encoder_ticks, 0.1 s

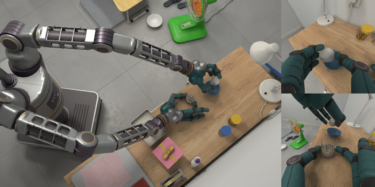R joints 19 91 30 57 77 21 -74, 1032 115 37, 64 70 -32, 76 -63 15, 50, tips 0 -41 231, 37 133 229, 0 38 234, -37 125 232. L joints -2 80 -22 44 11 6 74, 1169 245 100, 76 3 -65, -4 -100 -8, 58, tips 0 39 231, 37 -27 232, 0 -47 236, -37 -53 234. Torso joints 158. Camera 816 -450 1796, -6 31 -95, 99 14 -2
2259,3084,2395,2693,2926,2289,1206,50,0,-41,231,37,133,229,0,38,234,-37,125,232,2029,2957,1797,2548,2174,2119,2888,58,0,39,231,37,-27,232,0,-47,236,-37,-53,234,158

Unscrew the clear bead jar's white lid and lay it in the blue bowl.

2259,3085,2395,2692,2925,2289,1205,35,0,-18,224,37,142,224,0,3,222,-37,124,232,2019,2960,1790,2564,2178,2104,2894,43,0,20,225,37,-22,230,0,-22,230,-37,-54,234,158
